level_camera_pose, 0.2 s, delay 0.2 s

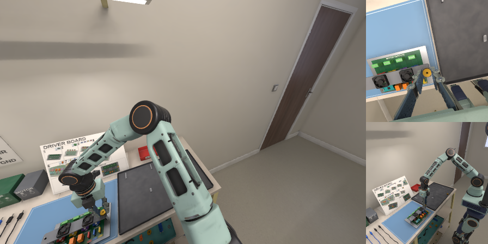R -380 650 284, 0 100 1, 89 0 46, 25. Base. Camera 741, 0 51 86, 100 0 0
R405663321500600501589500546025 B500500500

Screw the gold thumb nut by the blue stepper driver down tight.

R405662321500600501590500544000
